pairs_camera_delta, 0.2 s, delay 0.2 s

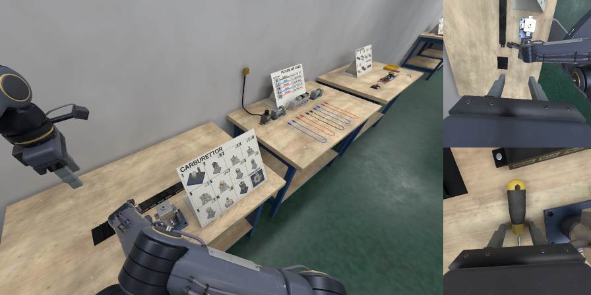R -321 368 708, -6 66 75, 87 -33 36, 50. L -368 69 424, 0 73 69, 60 54 -58, 50. Base. Camera 771, 0 -73 -69

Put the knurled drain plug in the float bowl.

R: position x=+2 y=-16 z=-18 | L: position x=+1 y=+0 z=+0 rotation rx=+0.0 ry=-0.3 rz=+0.3 grip=-3 | base forward=+0 left=+0 turn_left=+0.0
